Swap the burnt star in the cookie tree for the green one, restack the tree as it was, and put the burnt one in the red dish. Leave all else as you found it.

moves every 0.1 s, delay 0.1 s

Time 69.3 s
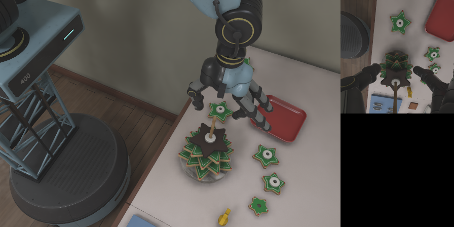C554 R531644357500600500596500470077t500449676i530625657m500549678r470625657e445500377

R492509477
R495512485
R498511493
R499508497
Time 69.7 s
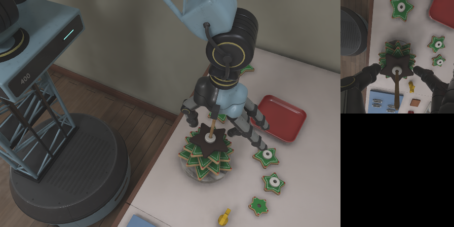C554 R527648347500600500595500470077t500449676i530625657m500549678r470625657e445501372

hold
R500501500
hold
hold
R500502500t500501500m500499500
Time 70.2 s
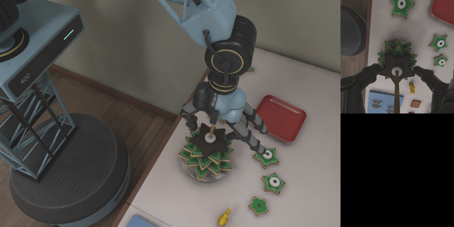C554 R527650346500600500596500470077t500449676i530625657m500549678r470625657e446502371

R500504500
R500507501t500503500i500499501m500495500r500499501
R500508501t500501500i500500501m500499500r500499500
R500507500t500502500m500497500
